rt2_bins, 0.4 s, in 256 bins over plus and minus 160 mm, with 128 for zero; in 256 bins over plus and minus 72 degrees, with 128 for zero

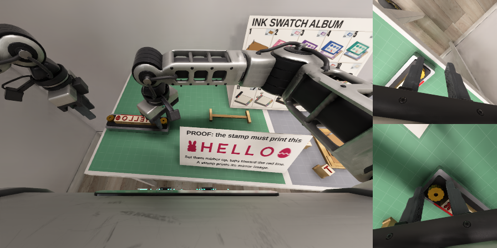R 343 78 48, 0 0 -100, -75 66 0, 37. L 363 327 80, 0 0 -100, 90 44 0, 36. Base. Head 0 59. Camera 108 0 419, 52 0 -86, 0 -100 0

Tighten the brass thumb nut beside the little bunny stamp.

0 128 128 128 128 128 141 163 128 128 128 128 128 128 171 128 128 128 128 128
